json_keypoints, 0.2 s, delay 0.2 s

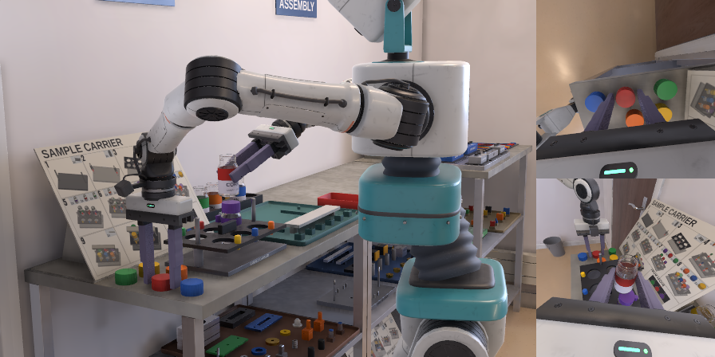R 455 -86 180, 57 66 -50, 76 -65 0, 46. L 500 203 18, 0 0 -100, 97 -25 0, 53. Base. Camera -61 1422 446, 27 -95 -17, -96 -27 -2
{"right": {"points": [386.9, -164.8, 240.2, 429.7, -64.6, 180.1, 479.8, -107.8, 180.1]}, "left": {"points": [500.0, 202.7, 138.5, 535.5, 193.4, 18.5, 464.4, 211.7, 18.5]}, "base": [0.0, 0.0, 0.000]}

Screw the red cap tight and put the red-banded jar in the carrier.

{"right": {"points": [386.6, -165.1, 240.5, 433.2, -68.1, 180.4, 475.7, -104.8, 180.4]}, "left": {"points": [499.9, 202.7, 139.5, 525.1, 196.0, 19.5, 474.7, 209.1, 19.5]}}
